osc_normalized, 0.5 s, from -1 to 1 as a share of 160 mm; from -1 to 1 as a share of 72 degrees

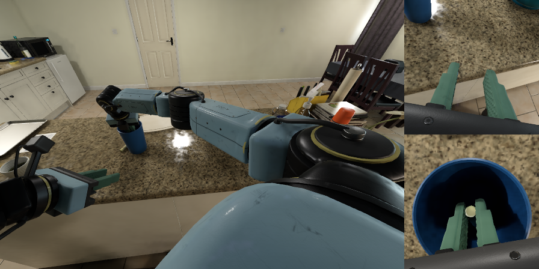R 670 -275 116, 26 -20 -95, -64 -77 -2, 12. L 400 -86 223, 26 -72 -64, -94 -34 0, 32. Camera 75 -67 540, 49 -60 -64, -78 -63 0

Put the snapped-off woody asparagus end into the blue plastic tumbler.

[0.005, -0.007, -0.080, 0.000, 0.000, 0.000, 1.00, 0.000, 0.000, 0.000, 0.000, 0.000, 0.000, 0.42]
